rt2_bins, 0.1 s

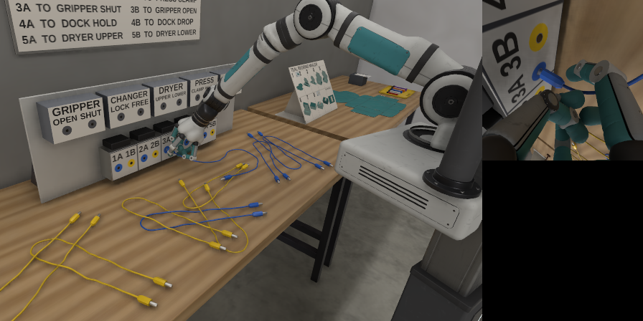R 745 332 65, 37 41 -83, -89 42 -19, 35, tips 0 29 98, 20 -6 146, 16 22 108, -12 17 147, 14 5 119. Base. Camera -252 791 593, 71 -54 -45, -57 -82 9

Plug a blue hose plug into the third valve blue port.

0 128 128 127 128 128 128 199 128 128 128 128 128 128 128 128 128 128 128 128 128 128 128 128 128 128
